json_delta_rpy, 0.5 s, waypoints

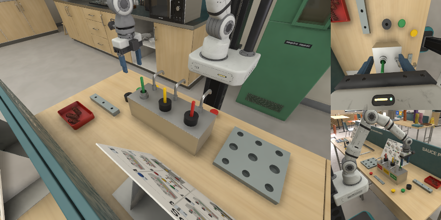R 536 -164 249, 0 1 -100, -100 -3 0, 72. Base. Camera 903 322 556, -55 -46 -70, -63 78 -2

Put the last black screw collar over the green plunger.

{"arm": {"position": {"x": -9.1, "y": -96.4, "z": -137.5}, "rotation": {"roll": -0.1, "pitch": 0.0, "yaw": 29.9}}, "base": {"forward": -0.1, "left": 0.0, "turn_left": 0.0}}
